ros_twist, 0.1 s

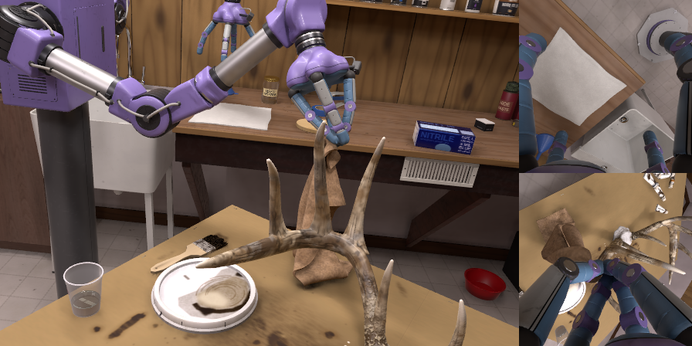R 790 -437 301, 36 -47 -81, -22 -88 42, 2, tips 0 -13 179, 8 -5 181, 16 8 182, 2 8 177. L 444 406 297, 0 0 -100, 0 -100 0, 195, tips 0 110 179, 110 0 179, 0 -110 179, -110 0 179. Camera 698 -1289 583, -5 91 -41, 99 10 9

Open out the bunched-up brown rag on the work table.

right_twist: {linear: {x: -0.114, y: 0.065, z: -0.143}, angular: {x: 0.02, y: -0.03, z: 0.05}}
right_gripper: {position: 0.000}
right_thumb: {thumb_x: 0.000, thumb_y: 0.000, thumb_z: 0.000}
right_index: {index_x: 0.000, index_y: 0.000, index_z: 0.000}
right_middle: {middle_x: 0.000, middle_y: 0.000, middle_z: 0.000}
right_ring: {ring_x: 0.000, ring_y: 0.000, ring_z: 0.000}
left_twist: {linear: {x: 0.000, y: 0.000, z: 0.000}, angular: {x: 0.00, y: 0.00, z: 0.00}}
left_gripper: {position: 0.195}
left_thumb: {thumb_x: 0.000, thumb_y: 0.000, thumb_z: 0.000}
left_index: {index_x: 0.000, index_y: 0.000, index_z: 0.000}
left_middle: {middle_x: 0.000, middle_y: 0.000, middle_z: 0.000}
left_ring: {ring_x: 0.000, ring_y: 0.000, ring_z: 0.000}
